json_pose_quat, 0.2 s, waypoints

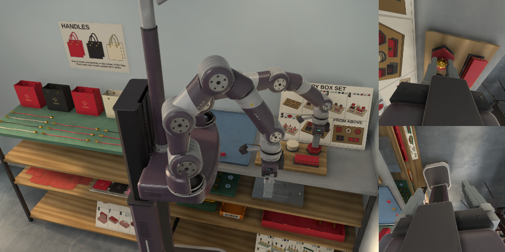R 330 -118 251, 0 0 -100, 0 -100 0, 94. L 579 368 69, 0 0 -100, -15 -99 0, 25. Base. Camera 246 -1033 1122, -15 81 -57, 99 15 -6
{"right": {"position": [0.330, -0.118, 0.251], "rotation": [0.001, 1.000, 0.000, -0.001], "gripper": 0.094}, "left": {"position": [0.579, 0.368, 0.069], "rotation": [0.001, 0.997, -0.073, 0.000], "gripper": 0.025}, "base": [0.000, 0.000, 0.000]}

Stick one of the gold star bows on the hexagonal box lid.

{"right": {"position": [0.330, -0.117, 0.251], "rotation": [0.000, 1.000, 0.000, 0.000]}, "left": {"position": [0.577, 0.368, 0.067], "rotation": [0.000, 0.997, -0.077, -0.002], "gripper": 0.023}}
